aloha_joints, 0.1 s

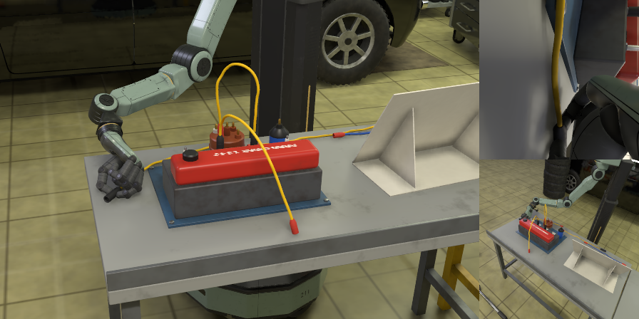R joints -9 28 61 61 -64 -142, 734 278 6, 71 38 -59, -45 89 4, 4, tips 22 38 128, 24 70 130, 8 52 82, -13 49 73. Torso joints 605. Base. Camera 1418 1545 843, -58 -67 -46, -76 65 2
[-0.152, 0.483, 1.068, 1.060, -1.125, -2.479, 0.04, 0.022, 0.038, 0.128, 0.024, 0.070, 0.130, 0.008, 0.052, 0.082, -0.013, 0.049, 0.073, 0.605, 0.000, 0.000, 0.000]

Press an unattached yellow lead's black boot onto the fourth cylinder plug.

[-0.152, 0.483, 1.072, 1.059, -1.126, -2.476, 0.00, 0.022, 0.044, 0.126, 0.025, 0.063, 0.127, 0.008, 0.052, 0.078, -0.013, 0.050, 0.070, 0.605, 0.000, 0.000, 0.000]
